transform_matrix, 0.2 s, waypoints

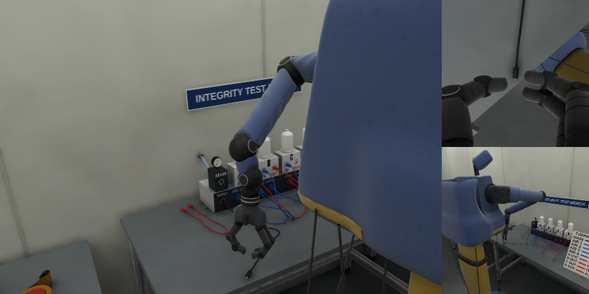R 436 105 75, -7 12 -99, -85 -52 0, 24, tips 0 -24 158, 15 22 160, -15 22 160. Base. Camera -361 719 799, 79 -52 -32, -57 -82 -6
matrix: 0.516 -0.854 -0.068 0.436 -0.846 -0.520 0.119 0.105 -0.137 -0.004 -0.991 0.075; gripper: 0.024; thumb: 0.000 -0.024 0.158; index: 0.015 0.022 0.160; middle: -0.015 0.022 0.160
base: 0.000 0.000 0.000

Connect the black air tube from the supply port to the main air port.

matrix: 0.551 -0.830 -0.085 0.428 -0.822 -0.558 0.114 0.108 -0.142 0.007 -0.990 0.075; gripper: 0.023
